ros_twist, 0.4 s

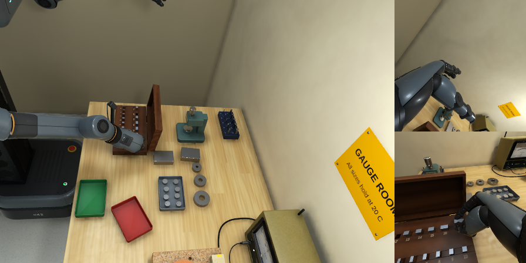R 507 -269 822, 16 57 -81, 90 -43 -12, 0, tips 16 35 123, 24 54 125, 6 44 69, -13 40 61. L 538 57 1237, 53 -84 -10, -82 -54 18, 96, tips 17 13 122, 29 -106 124, 6 -107 125, -18 -107 121. Camera 482 -957 1674, 23 64 -73, 97 -13 19

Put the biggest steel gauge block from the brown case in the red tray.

right_twist: {linear: {x: 0.000, y: -0.002, z: 0.058}, angular: {x: 0.00, y: 0.00, z: 0.00}}
right_gripper: {position: 0.000}
right_thumb: {thumb_x: 0.000, thumb_y: 0.005, thumb_z: -0.002}
right_index: {index_x: -0.001, index_y: -0.005, index_z: -0.001}
right_middle: {middle_x: 0.000, middle_y: 0.001, middle_z: -0.007}
right_ring: {ring_x: 0.000, ring_y: 0.004, ring_z: -0.004}
left_twist: {linear: {x: 0.000, y: 0.000, z: 0.000}, angular: {x: 0.00, y: 0.00, z: 0.00}}
left_gripper: {position: 0.096}
left_thumb: {thumb_x: 0.000, thumb_y: 0.000, thumb_z: 0.000}
left_index: {index_x: 0.000, index_y: 0.000, index_z: 0.000}
left_middle: {middle_x: 0.000, middle_y: 0.000, middle_z: 0.000}
left_ring: {ring_x: 0.000, ring_y: 0.000, ring_z: 0.000}
